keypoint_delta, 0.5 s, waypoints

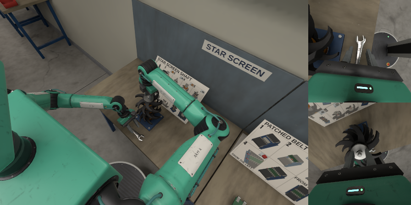R -20 693 501, 0 100 0, 60 0 -80, 34. L -110 891 388, 41 84 -36, -66 0 -75, 42. Base. Camera 956, 1 83 55, 100 -2 0

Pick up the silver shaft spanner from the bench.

R500486500499499499500499500 L497518497502500501501500501 B500500500
